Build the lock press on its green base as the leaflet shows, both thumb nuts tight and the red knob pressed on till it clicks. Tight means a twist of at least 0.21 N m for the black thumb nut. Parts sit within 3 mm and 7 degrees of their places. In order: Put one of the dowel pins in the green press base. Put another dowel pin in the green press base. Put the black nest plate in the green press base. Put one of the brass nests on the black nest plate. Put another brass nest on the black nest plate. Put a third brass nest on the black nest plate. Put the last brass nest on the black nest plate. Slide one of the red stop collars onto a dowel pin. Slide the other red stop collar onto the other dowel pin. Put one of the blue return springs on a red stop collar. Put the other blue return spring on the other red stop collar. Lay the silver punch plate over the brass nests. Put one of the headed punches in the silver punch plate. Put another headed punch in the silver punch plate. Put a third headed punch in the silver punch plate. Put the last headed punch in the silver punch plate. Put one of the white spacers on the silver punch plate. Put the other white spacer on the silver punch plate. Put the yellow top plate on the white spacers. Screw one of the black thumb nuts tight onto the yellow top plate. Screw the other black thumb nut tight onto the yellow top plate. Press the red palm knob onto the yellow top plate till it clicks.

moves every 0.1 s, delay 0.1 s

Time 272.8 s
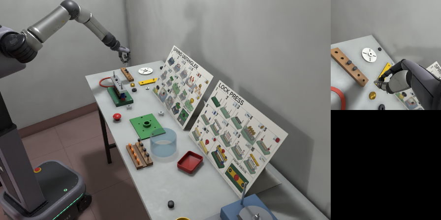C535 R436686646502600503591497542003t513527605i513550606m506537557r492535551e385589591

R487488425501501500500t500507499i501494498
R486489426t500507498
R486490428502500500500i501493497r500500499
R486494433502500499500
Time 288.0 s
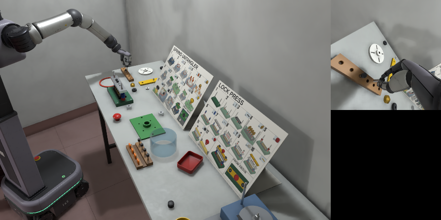C535 R435703670504598479599500516003t512528605i513551606m505537557r492535550e379612625

hold
R498493487
R497487473
R496480457501500499500
R495476447
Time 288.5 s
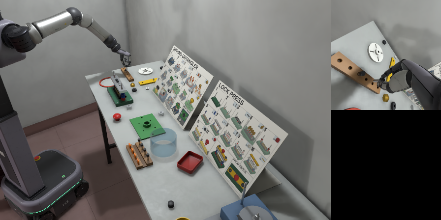C535 R435701665504598479599500517003t512528605i513551606m505537557r492535550e379605623

R495473441
R495472438e491451479
R495472438500501500500
R494473438
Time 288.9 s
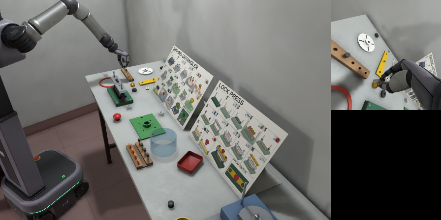C535 R434693647505598480599498517003t512528605i513551606m505537557r492535550e377590616

R494473438t502507498i501493498
R494473438t502508498i501492498m500500499
R494472437500500500500r500500499
R494474438t501508498
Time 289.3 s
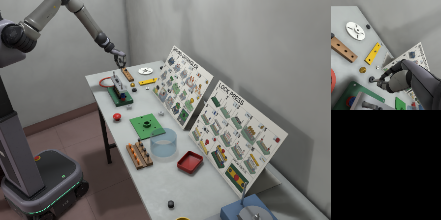C535 R433683625505598481599498516002t513529605i513550606m505537557r492535550e374578607

R494485440t500508498m500500499
R494500445500500500500
R495518460
R497529477
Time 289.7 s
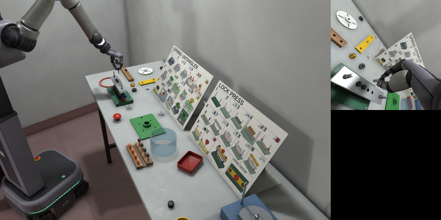C535 R432681609505598481599498516002t513529605i513550606m505537556r492535550e378573591

R498526491
hold
hold
hold
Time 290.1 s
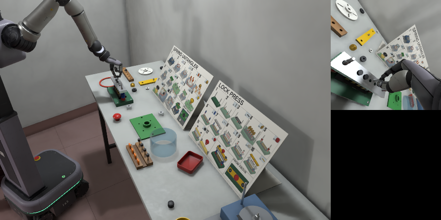C535 R432688605505598481599498516002t513529605i513550606m505537556r492535550e383577588

hold
hold
hold
hold
hold
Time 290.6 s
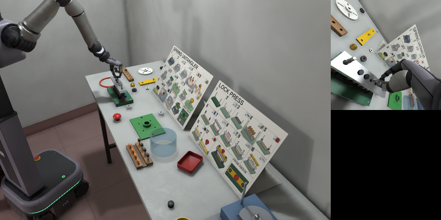C535 R432688605505598481599498516002t513529605i513550606m505537556r492535550e383577588

hold
R499499501
hold
R500500501
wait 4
R499501501500500499500
R499504501
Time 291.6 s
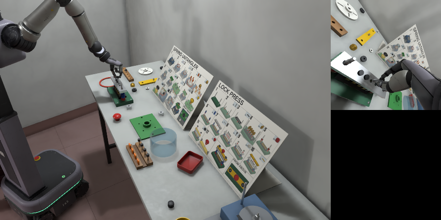C535 R432688605505598481599498516002t513529605i513550606m505537556r492535550e383578589

R499506501
R499507500
R499507500
R499507500
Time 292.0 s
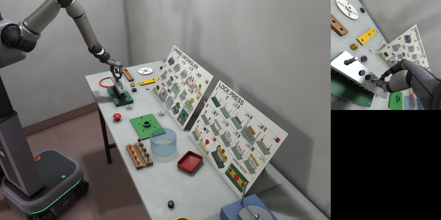C535 R432690605506598481599497516002t513529605i513550606m505537556r492535550e385580589

R499507500
R499507500
R499507501t500507499
R499507501t500506499i501493498
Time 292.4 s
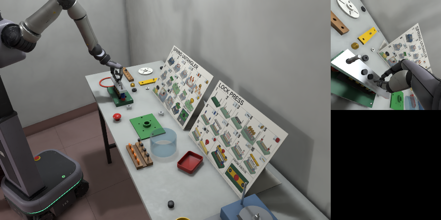C535 R432693605506598481599497516002t513528605i513550606m505537556r492535550e386582589

R499507501m500500501r500500501
R499507500
R499506500
R499506500e506507495
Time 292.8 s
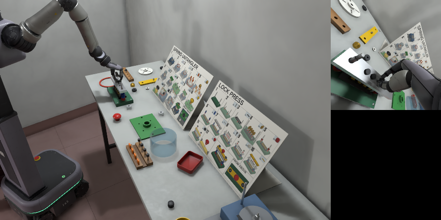C535 R432695605506598481599497517003t512528605i513550606m505537557r492535550e388584589

R499506500e506507495
Re504505496
R499499500
hold
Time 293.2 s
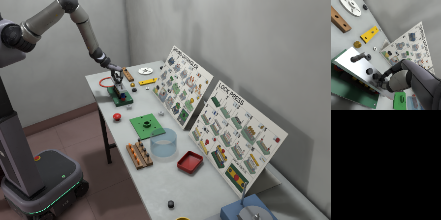C535 R432697605506598481599497516003t512528605i513550606m505537557r492535550e389585588

hold
hold
hold
hold
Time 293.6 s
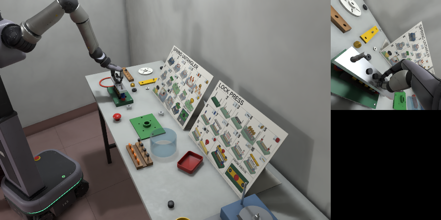C535 R432697605506598481599497516003t512528605i513550606m505537557r492535550e388585588

Rt502506498i501494498
Rt501503499i501497499
Rt500499500i500501500
Rt500498500i500502500
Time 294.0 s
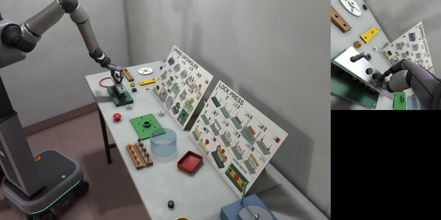C535 R432697605506598481599497516003t512528605i513551606m505537557r492535550e388585588

Rt500497500i499503500
Rt500496500i499504500
Rt500491500i499508500m500500501r500500501
Rt501491499i500506499m500499503r500499503
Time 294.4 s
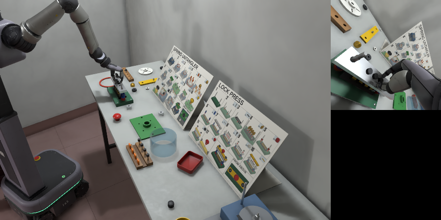C535 R432697605506598481599497516010t512524605i512555606m505537557r492535551e388585588

Rt501492499m500499503r500499504
Rt501497499i500501500m500499503
Rt500501500m500500502r500500502
Rt500503500m500500502
Rr500500501
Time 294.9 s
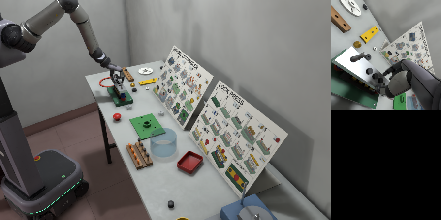C535 R432697605506598481599497516016t513519604i513559606m505536561r492534555e388585588

R499490500
R499475500
R499461508
R499455520500498500500
R500463537500496500500
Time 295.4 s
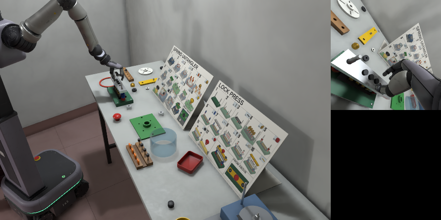C535 R432687607506598481599497517015t513520604i513559606m505536562r492534555e382577590

R500480553500495500500
R501495565500494500500e481507551
R500505571499493501500e484516553
R500507573499492501500
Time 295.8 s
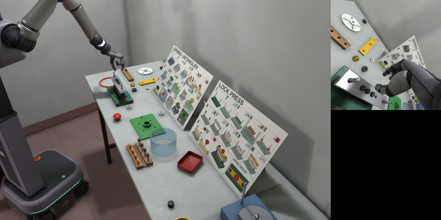C535 R432683622507598481598497522015t513520604i513559606m505536562r492534555e375577605

R499508573500492501500
R498508573500492500500
R499508572500492500500
R499508571500492501500
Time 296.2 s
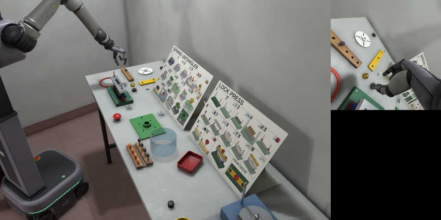C535 R432686648508598481595498531015t513520604i513559606m505536562r492534555e373585616

R500508571500492501500
R500516566500493501500
R500529559500494500500
R499540543500495500500
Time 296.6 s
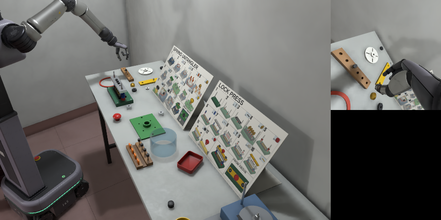C535 R433689668508598481593500538015t513520604i513559606m505536562r492534555e377598621

R499547526
R499539512
R499525504
hold
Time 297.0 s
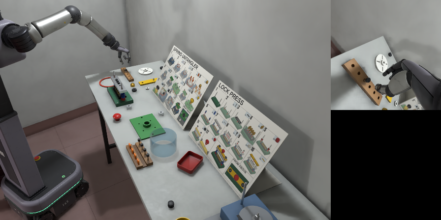C535 R433703676508598481591500541015t513520604i513559606m505536562r492534555e378612625

hold
hold
hold
hold
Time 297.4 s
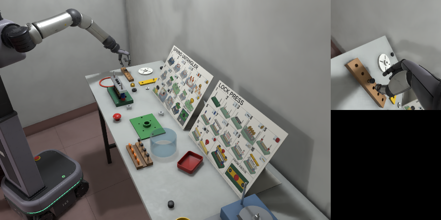C535 R433705677509598481591500541015t513520604i513559606m505536562r492534555e378613626

R498510499
R497520499
R497525499
R498522500
hold
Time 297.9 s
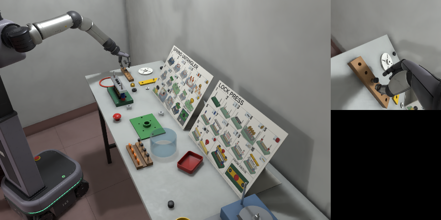C535 R432710676509598481591500541015t513520604i513559606m505536562r492534555e377618627

R498506500
hold
hold
hold
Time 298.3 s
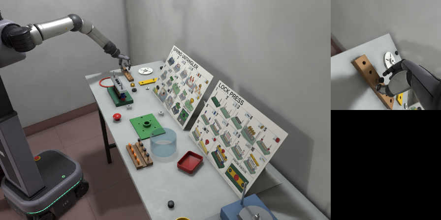C535 R432713677509598481591500541015t513520604i513559606m505536562r492534555e377620627

Rt500503500i500494500
Rt500504500
Rt500504500i501493499
Rt500504500i501493499
Rt500504500i501494500
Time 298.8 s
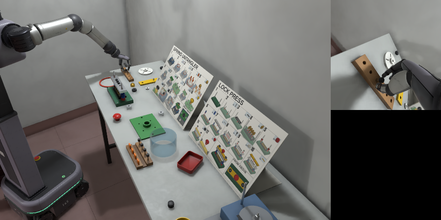C535 R432713677509598481591500541008t513523604i513553605m505536562r492534555e377620627

hold
Rt500504500i500499500
Rt500502499i500497498
Rt500504499i500495498m500500498r500500498
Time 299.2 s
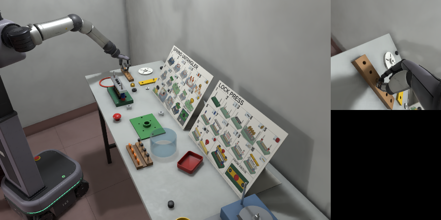C535 R432713677509598481591500541004t513526605i513550606m505536562r492534555e377620627

Rt500505499i501493498
Rm500500497r500500497
Rm500500497
Rr500500498
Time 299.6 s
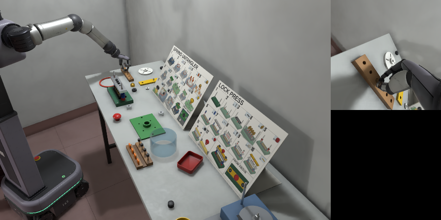C535 R432713677509598481591500541004t513526605i514548605m505536559r492534553e377620627

Rt501506498m500500498r500500498
Rm500501498
R499497500r500501498
R499494500e497495502
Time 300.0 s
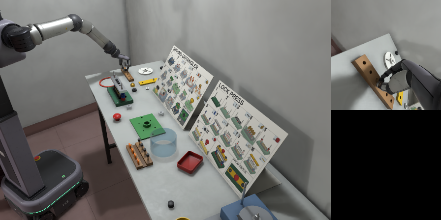C535 R432713677509598481591500541004t513526604i514549605m506537557r492534551e377620627

R499484500
R499474500
R499465500
R499463499
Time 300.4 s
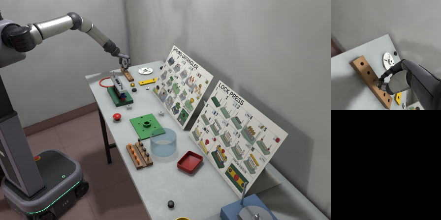C535 R432708677509598481591500541004t513526604i514549605m506537556r492535550e377614627

R499471499
hold
hold
hold
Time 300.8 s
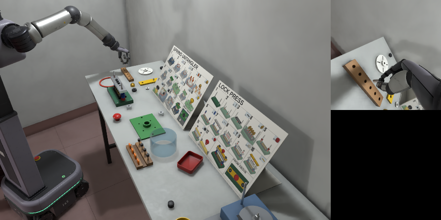C535 R432700677509598481591500541004t513526604i514549605m506537556r492535550e377608625

hold
R499493485500501500500
R500488468501503500500
R500482449501505501500
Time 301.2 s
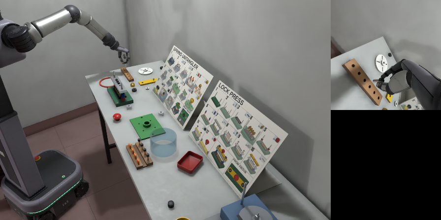C535 R433699673509598481591500540004t513526604i514548605m506537556r492535550e377605624

R500478437501506501500e494454484
R501477430500507501500
R501476428500507501500
R501476428500508501500
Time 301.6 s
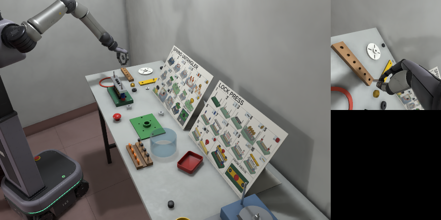C535 R434691650506598482594500533004t513526604i514548605m506537556r492535550e375591619

R500476428500508501500
R500476427499508501500
R500476427499507501500
R500476428500507501500
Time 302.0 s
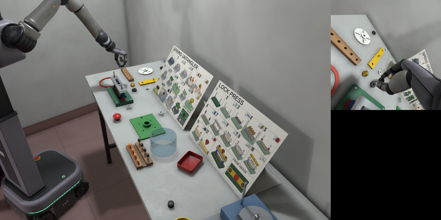C535 R434685630504598481596501526004t513526604i514548605m506537556r492535550e374579609

R500478428500507501500
R500486429500507501500
R500497434500507501500
R499516451
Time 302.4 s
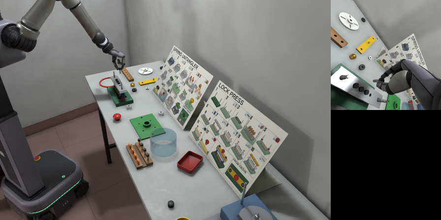C535 R435680605502598482598502518004t513526604i514548605m506537556r492535550e376572592

R499530471
R499529487
R499518497499501500500
hold
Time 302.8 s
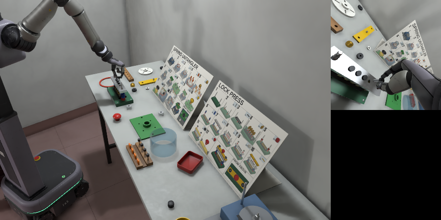C535 R435688600501598482599502517004t513526604i514548605m506537556r492535550e384577584

hold
hold
hold
hold
hold
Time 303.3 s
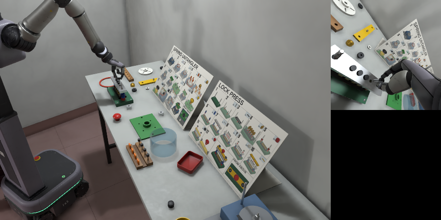C535 R435688600501598481599502516004t513526604i514548605m506537556r492535550e384577584

R499499500
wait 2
R499501500
R499503501
R498505501e505505496
R498506501500500501500e505506496
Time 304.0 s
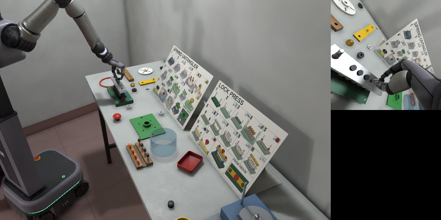C535 R435689600501598481599502516004t513526604i514548605m506537556r492535550e385578584

R498507501e505506497
R499507500
R499507500
R499507500
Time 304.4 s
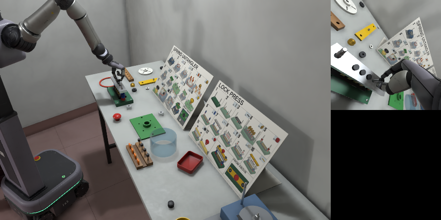C535 R435691600500598481599503516004t513526604i514548605m506537556r492535550e386580583

R499507501
R499507501
R499507501
R499507500
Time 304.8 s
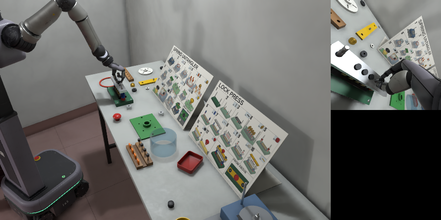C535 R435694600500598481599503516004t513526604i514549605m506537556r492535550e388582583

R499507500
R499507500
R499507500
R499506500
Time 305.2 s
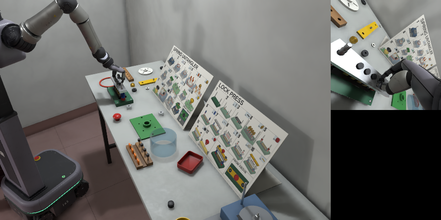C535 R435697600500598481599503516004t513526604i514548605m506537556r492535550e389584583

hold
hold
R499499500
hold
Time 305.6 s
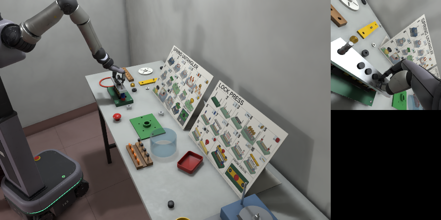C535 R435697600500598481599503516004t513526604i514548605m506537556r492535550e390585582

hold
hold
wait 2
Rt500504499i500497499
Rt500501500i500499500
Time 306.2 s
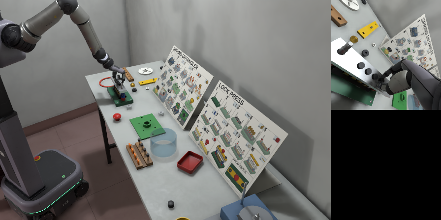C535 R435697600500598481599503516004t513526604i514548605m506537556r492535550e389585583

Rt500499500i500501500
Rt500497500i500503500
Rt500496500i500504500
Rt500495500i499507500m500500501r500500501
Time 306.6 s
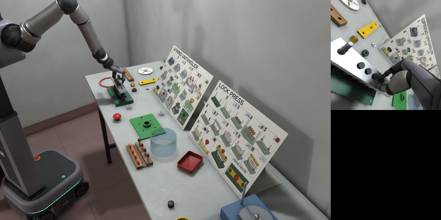C535 R435697600500598481599503516009t513523604i514551605m506537556r492535550e389585583

Rt500498500i499508500m500500502r500499503
Ri499508500r500499504
Rt500501500i499506500m500500502r500499504
Ri500503500m500500502
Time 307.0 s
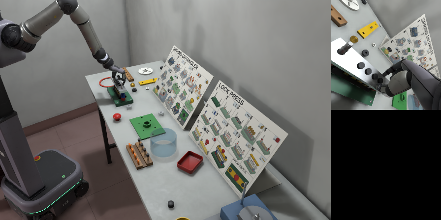C535 R435697600500598481599503516014t513521604i512560605m506537558r492534554e389585583

Ri500499500r500500502
Ri500497500m500500502
R498495501
R499483501m500500502
R498472505500498500500
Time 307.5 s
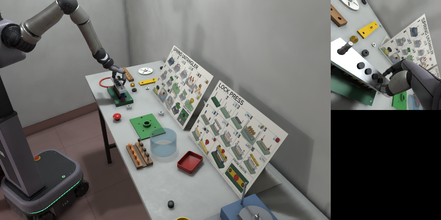C535 R435696600500598481599503516013t513522604i512557605m506537561r492534555e389583583

R496467514502494501500
R493469526503489502500m500500501
R490477537504484503500
R490484545505481504500
